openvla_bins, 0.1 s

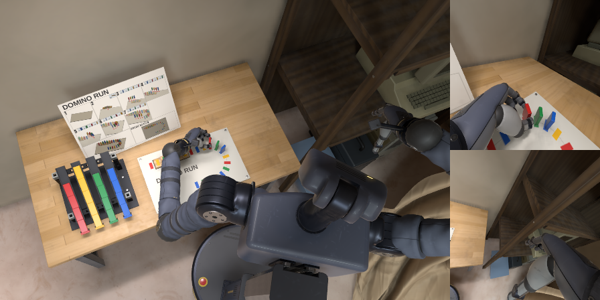R 430 -54 1028, -9 38 92, 19 -90 40, 96, tips 15 -12 123, 21 106 124, 4 106 125, -13 107 122, -28 104 102. L -69 -35 1556, 64 30 71, 0 92 -39, 9, tips 15 -30 124, 15 -65 125, 6 -45 63, -10 -43 56, -22 -42 51. Base. Camera 1470, 9 -38 -92

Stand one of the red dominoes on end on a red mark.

128 128 128 128 128 128 255 128 128 128 128 128 128 128 128 128 128 128 128 128 128 128 130 130 133 128 128 128 0 128 128 128 128 128 128 128 128 128 128 128 128 128 128 128 128 128 128
